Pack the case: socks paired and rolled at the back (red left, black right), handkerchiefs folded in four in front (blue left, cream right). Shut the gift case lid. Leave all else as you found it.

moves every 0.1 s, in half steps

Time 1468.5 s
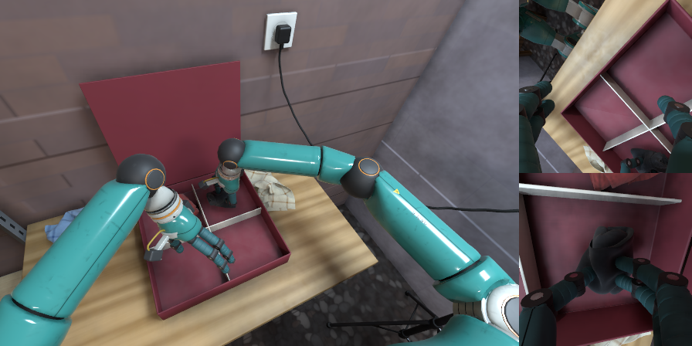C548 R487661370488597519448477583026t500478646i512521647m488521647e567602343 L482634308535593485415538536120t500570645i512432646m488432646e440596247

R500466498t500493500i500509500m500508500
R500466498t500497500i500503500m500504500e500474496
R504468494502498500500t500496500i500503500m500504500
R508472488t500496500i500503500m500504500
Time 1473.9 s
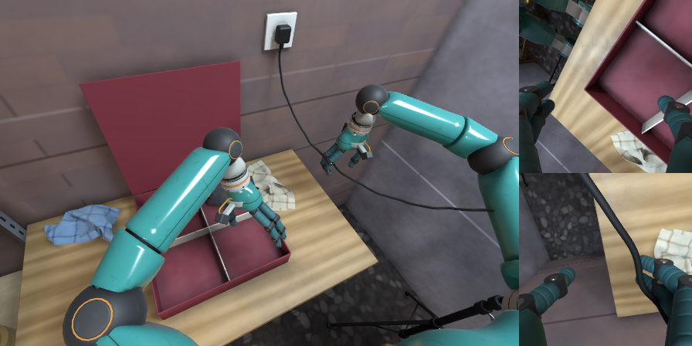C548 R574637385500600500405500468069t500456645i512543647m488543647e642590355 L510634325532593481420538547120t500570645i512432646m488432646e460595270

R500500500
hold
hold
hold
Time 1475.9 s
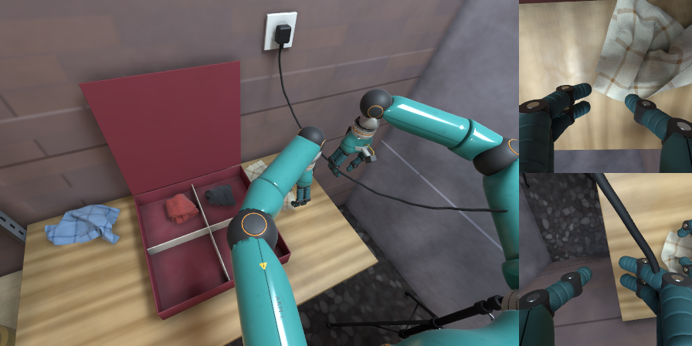C548 R578639384500600500405500469030t500476645i512523647m488524646e646590355 L542662373500600499463501593036t500529646i512477647m488476647e508605307

Rt500505499i500496499m500496499 Lt500497499i500505499m500504499
R500500500t500499500i500500501m500499500 Lt500496500i500502500m500503500
Ri500501500 Lt500497500m500501500
Lt500494499i500503500m500503500
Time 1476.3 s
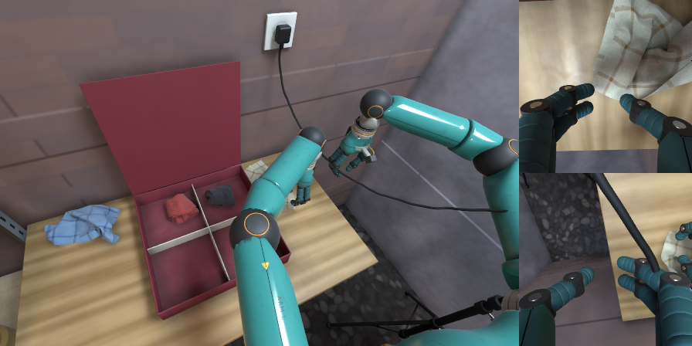C548 R578639384500600500405500469025t500479645i512521647m488522646e646590355 L542662373500600500464500593029t500525645i512480646m488479646e508605307

L498502500500504498500t500497500i500501500m500501500
L498514502498516498500t500497500i500502500m500502500
L498526502496528500500i500500501
L500530504496534500500t500498500i500502500m500502500
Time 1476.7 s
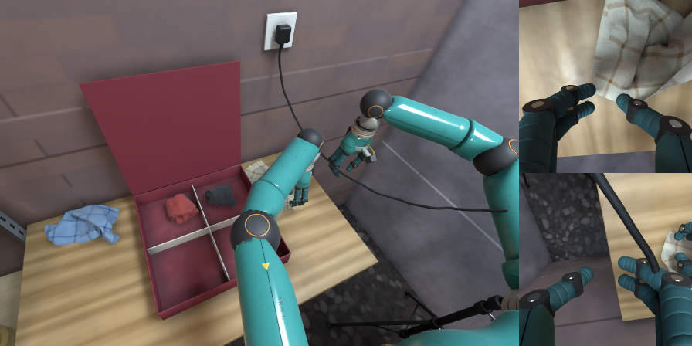C548 R578639384500600500405500469028t500477645i512522646m488522646e646590355 L542664373500600499471501596023t500521645i512481646m488480646e509607307

L498530504498532498500t500500501i500501500m500499500
L498530504498518498500t500499500i500500499m500500501
L498526502i500499500
L500516500m500501500
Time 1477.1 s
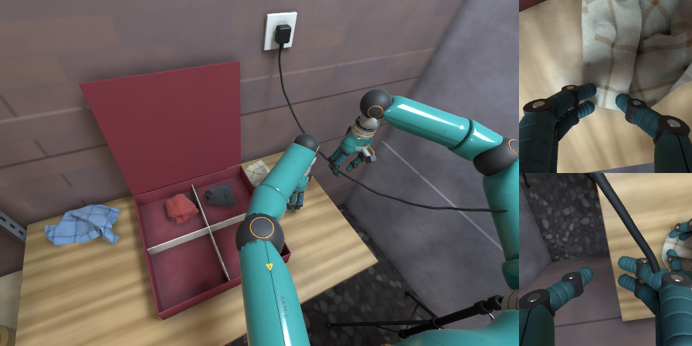C548 R578639384500600500405500469028t500477645i512522646m488522646e646590355 L542671374501600496489504599022t500520645i512482646m488480647e511610307

hold
Lt500501500
Lt500501501
hold
L500506498t500497499i500503499m500504499
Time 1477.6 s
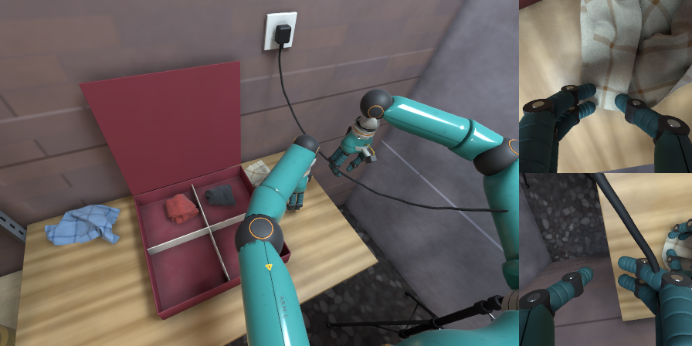C548 R578639384500600500405500469028t500477645i512522646m488522646e646590355 L542671374501600497489503599021t500519645i512481646m488481647e511610307

L500508496t500492497i500507498m500507498
L500508494t500490496i500508497m500508497
L498506494m500506498
L498504494t500495499i500504499m500504499
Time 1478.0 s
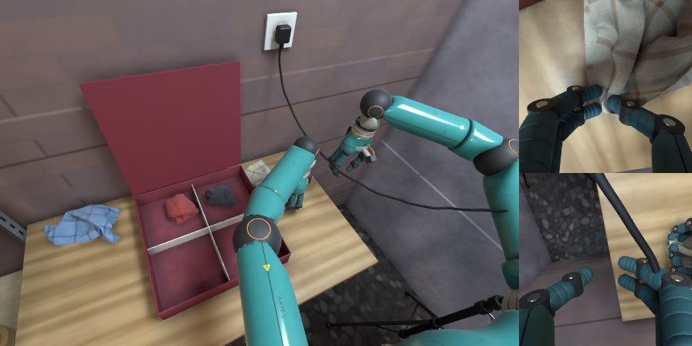C548 R578639384500600500405500469028t500477645i512522646m488522646e646590355 L542672373501600497489503599004t500510641i512489643m488489644e510611307

L500502494
L500502496t500498500i500502500m500502500
L500502496t500498500i500502501m500502500
Lt500498500
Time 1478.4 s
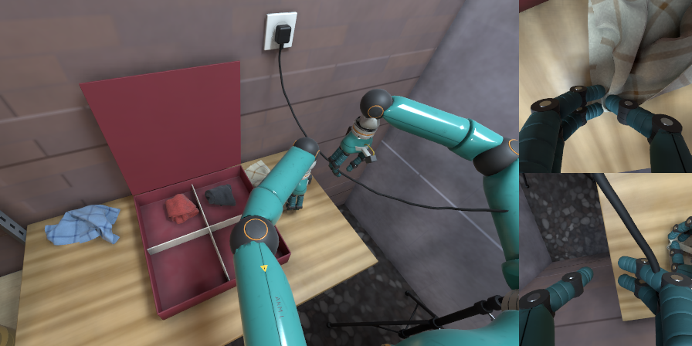C548 R578639384500600500405500469028t500477645i512522646m488522646e646590355 L542672372501600497489503599000t500509642i512492643m488491644e509611307

Lt500497500i500502501m500503500
Li500502500
Lt500496499m500504499
Li500503500m500504499
Lt500496499
Lm500504499
Lt500495498i500503499m500505499
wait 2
L500492500t500494498i500504499
L498480498
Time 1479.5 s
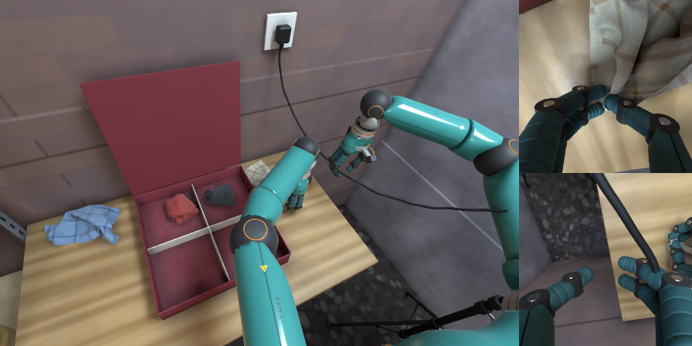C548 R578639384500600500405500469028t500477645i512522646m488522646e646590355 L542671372501600496489504599000t500508643i512493645m488493645e508610307

L494468498502490502500m500505498
L490464498504482502500t500494498
L488462496504478500500i500505498e478472494
L488464496504478500500m500505498
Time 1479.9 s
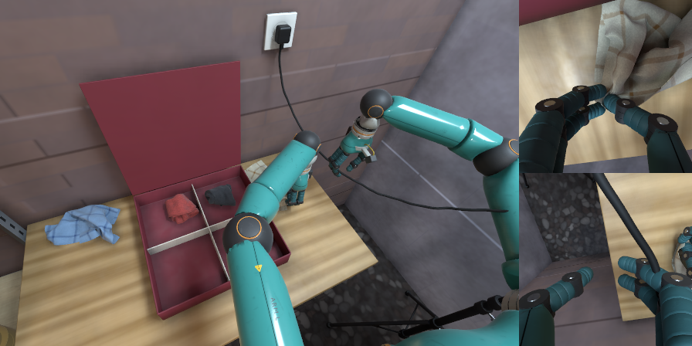C548 R578639384500600500405500469028t500477645i512522646m488522646e646590355 L540664371500600499478501597000t500507643i512493645m488493645e505606306

L492478498502486500500
L498492500
Lm500506498
hold
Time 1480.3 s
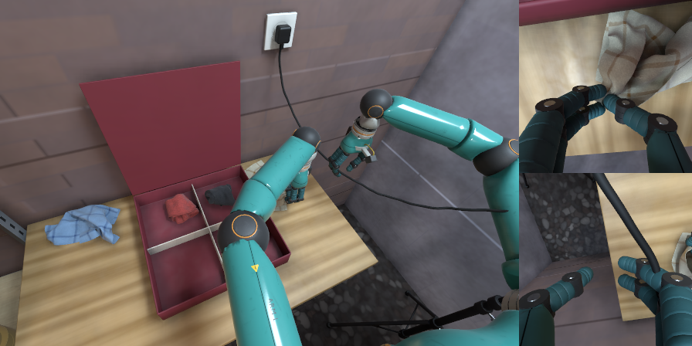C548 R578639384500600500405500469028t500477645i512522646m488522646e646590355 L539661371500600500472500596000t500507643i512493645m488493645e503604305

Rm500501500 L498500500500498500500
R498502498500506500500t500503500i500497500m500498500 L492492498500486500500t500494497
R496504494500512500500t500501500i500499500m500499500 L484482496500472500500
R496504494500514500500t500502500i500498500m500498500 L482476496500466500500
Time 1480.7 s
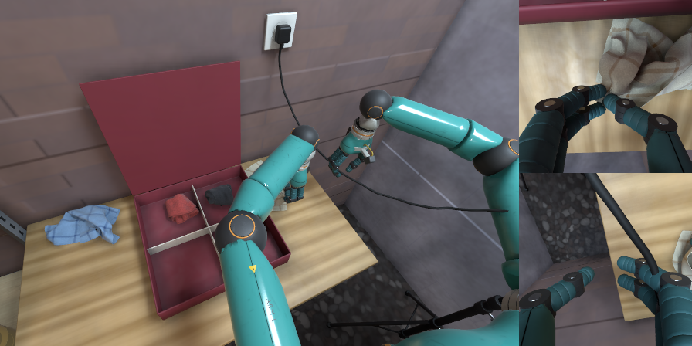C548 R578640384500600500404500473025t500479645i512521646m488521646e646590355 L537659370500600500462500592000t500507644i512493645m488493645e502603305

R496502494500514500500t500499500 L482478496500466500500
R496502496500512500500 L480480496500466500500
R496504496500512500500m500501500 L480480496500466500500
R496504496500514500500t500504500i500498500m500498500 L482478496500466500500
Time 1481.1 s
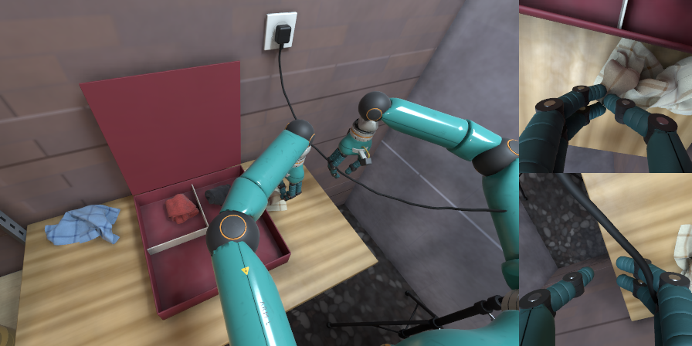C548 R577640383500600500402500483025t500478645i512520646m488520646e646591355 L533654370500600500439500579000t500507643i512493645m488494645e498601303

R494504494500516500500t500499500i500501500m500501500 L482478498500466500500
R492504494500518500500t500503499i500497499m500497499 L480484496500466500500
R490506494500520500500t500499500i500501500m500501500 L478488494498464500500e486486492
R488506494500522500500m500500501 L478492494498466500500
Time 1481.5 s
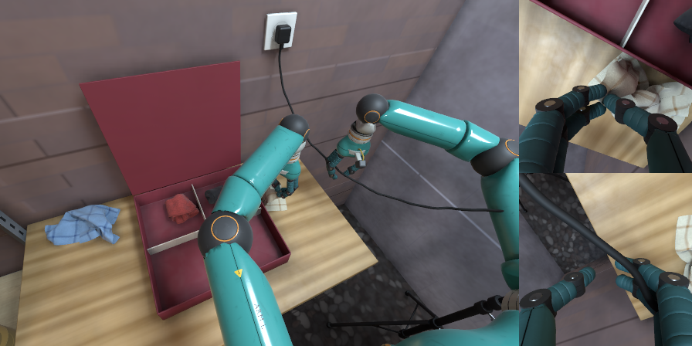C548 R575641381500600500400500496022t500480645i512519646m488519646e645591355 L529650368501600500421500561000t500507643i512493645m488494645e495599302

R488504494500524500500t500499501i500501501 L480492494500466502500
R488504494500524500500 L478494492500466500500
R488504494500522500500 L478494492500466500500
R488506494500522500500 L478494492500466500500
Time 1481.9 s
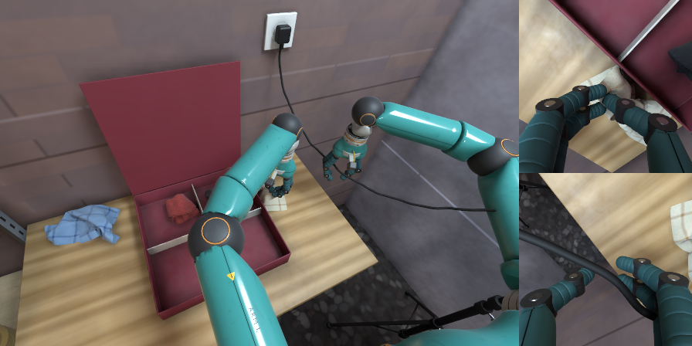C548 R573642380500600500401500514024t500479646i512520647m488520647e643591355 L524649367500600500408500538000t500507643i512493645m488494645e492598300

R488506494500522500500 L478492494500466500500
R486506494500522500500 L478492494500466500500
R486506494500524500500 L476492493500466500500
R488506494500524500500e490494500 L478492492500466500500i500505498
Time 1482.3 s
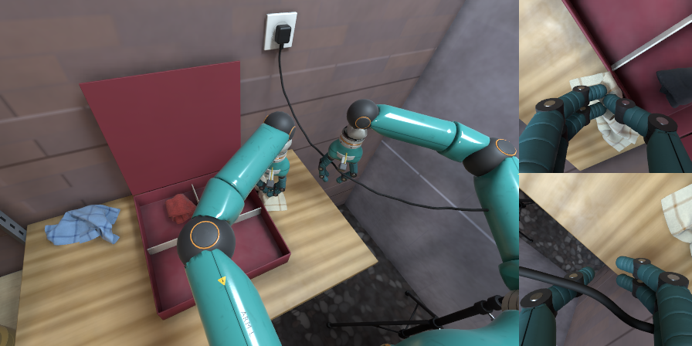C548 R570644379500600500405500531024t500479646i512520647m488520647e641592356 L519647365500600500401500513000t500507643i512493645m488494645e488597298

R486506494500522500500 L478492492500466500500
R480508494500526500500 L480496492500464500500
R476514493500530500500 L480500492498464500500e486494490
R474514491500532500500e480502502 L480502492498464500500e484492490
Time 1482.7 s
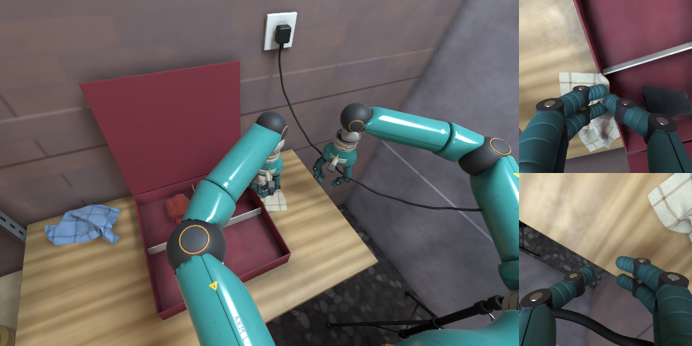C548 R567645377500600500412500547024t500479646i512520647m488520647e637592356 L515646364500600500401500489000t500507643i512493645m488494645e485596295

R472512491500532500500 L480500490500464500500
R470510491502532502500 L480500490500464500500
R472518489500532500500 L478506492500464500500
R472514491500532500500 L478502492500464500500
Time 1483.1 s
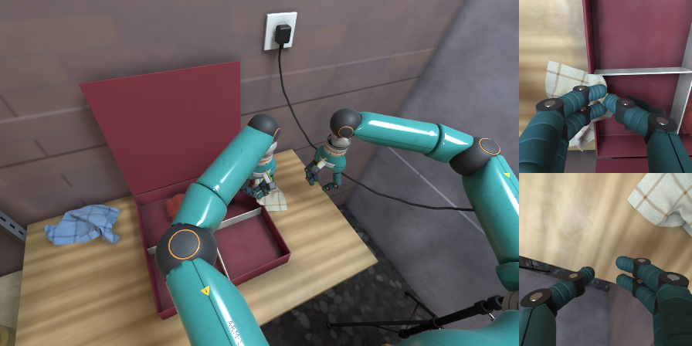C548 R560649375500600500428500569024t500479646i512520647m488520647e632592356 L510647361500600500409500460000t500507643i512493645m488495645e481596293

R472514491500532500500 L478500490500464500500
R472514491500532500500 L478500490500462500500
R472516489500532500500 L480502492500464500500t500495498
R470520491500530500500 L484504494500470500500
